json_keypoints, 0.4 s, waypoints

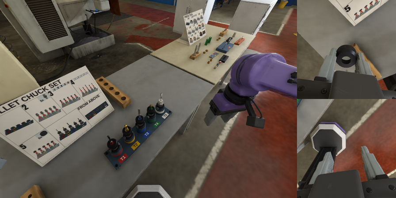R 356 -248 1104, 1 0 -100, 19 -98 0, 59. L 222 505 1051, 0 1 -100, 4 -100 -1, 40. Base. Head 0 49. Camera 128 0 1475, 66 0 -75, 0 -100 0
{"right": {"points": [354.8, -247.5, 1223.7, 348.1, -208.8, 1103.6, 363.2, -286.5, 1103.8]}, "left": {"points": [221.6, 503.9, 1170.8, 222.9, 475.3, 1050.4, 220.7, 535.5, 1051.1]}, "base": [0.0, 0.0, 0.000], "head": [-0.001, 0.849]}

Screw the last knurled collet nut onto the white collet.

{"right": {"points": [355.2, -247.6, 1223.5, 348.3, -208.7, 1103.5, 363.6, -286.4, 1103.6]}, "left": {"points": [342.8, 382.1, 1203.0, 343.6, 356.9, 1083.0, 342.0, 407.0, 1082.9]}, "base": [-0.1, 0.0, 0.000]}
